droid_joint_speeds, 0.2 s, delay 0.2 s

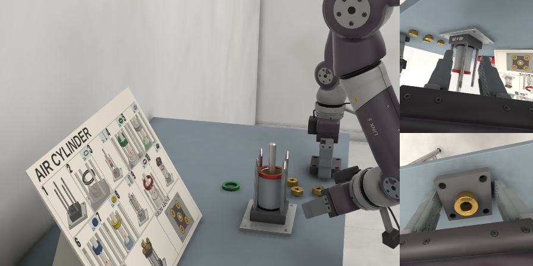R joints 15 58 37 74 2 12 -26, 426 -288 18, 0 1 -100, -16 99 1, 84. L joints -3 50 62 96 -27 -80 -15, 367 72 88, 66 -48 -57, 59 81 0, 42. Torso joints 889. Base. Camera 173 1162 633, 34 -87 -35, -93 -37 1

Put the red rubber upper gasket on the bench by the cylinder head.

[0.00, -0.17, 0.02, 0.12, 0.00, 0.03, 0.00, 0.08, 0.00, 0.00, 0.00, 0.00, 0.00, -0.01, 0.00, 0.56, 0.001, 0.000, 0.000, 0.00]
